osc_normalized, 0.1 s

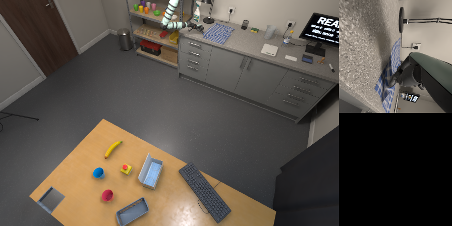R 269 216 114, 81 1 -59, 3 100 6, 0, tips 8 52 122, 19 35 119, 5 47 63, -12 43 56, -28 40 51. Base. Camera 1042 -2018 1442, -30 51 -80, 87 50 0

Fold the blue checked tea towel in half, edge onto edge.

[-0.018, -0.006, -0.016, -0.027, -0.067, 0.075, 1.00, 0.000, 0.000, 0.000, 0.000, 0.000, 0.000, 0.000, 0.000, 0.000, 0.000, 0.000, 0.000, 0.000, 0.000, 0.000, 0.000, 0.000, 0.000]
